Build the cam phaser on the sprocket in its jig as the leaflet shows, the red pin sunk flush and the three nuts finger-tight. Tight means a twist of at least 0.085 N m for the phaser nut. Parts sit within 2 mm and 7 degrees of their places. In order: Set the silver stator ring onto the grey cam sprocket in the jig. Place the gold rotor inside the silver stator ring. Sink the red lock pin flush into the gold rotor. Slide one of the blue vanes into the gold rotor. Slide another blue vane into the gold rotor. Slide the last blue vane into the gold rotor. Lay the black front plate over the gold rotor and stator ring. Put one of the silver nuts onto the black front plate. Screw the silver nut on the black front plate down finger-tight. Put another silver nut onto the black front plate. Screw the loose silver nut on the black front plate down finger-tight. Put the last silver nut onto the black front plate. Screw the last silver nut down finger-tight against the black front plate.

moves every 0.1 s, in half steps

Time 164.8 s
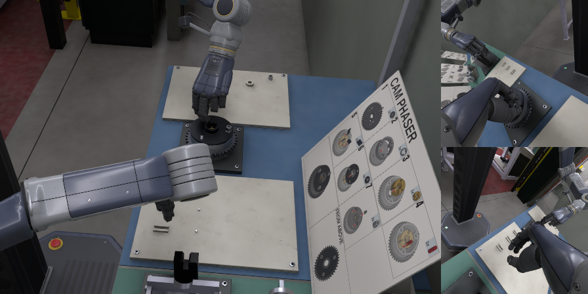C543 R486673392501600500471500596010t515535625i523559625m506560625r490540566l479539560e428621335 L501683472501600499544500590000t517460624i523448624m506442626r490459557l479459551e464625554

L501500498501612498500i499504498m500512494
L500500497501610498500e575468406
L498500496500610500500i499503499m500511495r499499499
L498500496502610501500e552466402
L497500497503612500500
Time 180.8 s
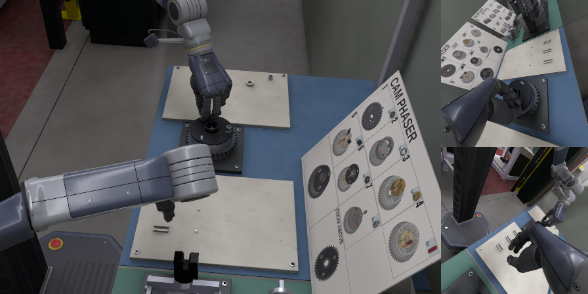C543 R486673391501600500471500596010t515535625i523559625m506560625r490540566l479539560e428621336 L501684472501600500456500590002t517462624i524446625m506445625r490460560l479460554e449631562

L500502503500582500500
L500502503500584500500
L500502503500592500500r499499498l500499498
L499502502500602500500
L500502500502608501500e577482427
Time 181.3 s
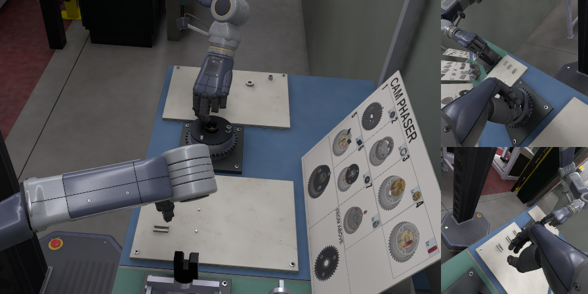C543 R486673391501600500471500596010t515535625i523559625m506560625r490540566l479539560e427621335 L501684472501600499541500591002t516462624i523446625m506445625r490458557l478459552e464624555

L500502500502610501500t498484494r500499499
L500502500501612498500e575470406
L500502500501612498500
L498502499503610500500e554470399
L498502499503610500500
